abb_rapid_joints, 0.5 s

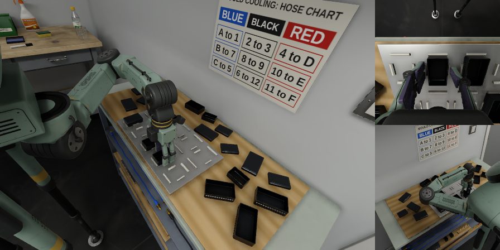R joints -49 99 71 140 -111 -95 86, 490 -117 898, 0 0 -100, 0 100 0, 58. Torso joints 613. Base. Camera 280 -469 1392, 51 57 -65, 78 -62 7
MoveAbsJ [-48.5,99.3,70.5,140.4,-111.0,-94.7,85.8], vmax, fine, tool0;
g_MoveTo 58.0;
Set_torso [612.9];
Set_base [0.0,0.0,0.0];

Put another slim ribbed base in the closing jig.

MoveAbsJ [-48.4,99.9,68.0,139.5,-113.2,-95.9,86.0], vmax, fine, tool0;
g_MoveTo 64.0;
Set_base [-0.2,0.2,0.0];
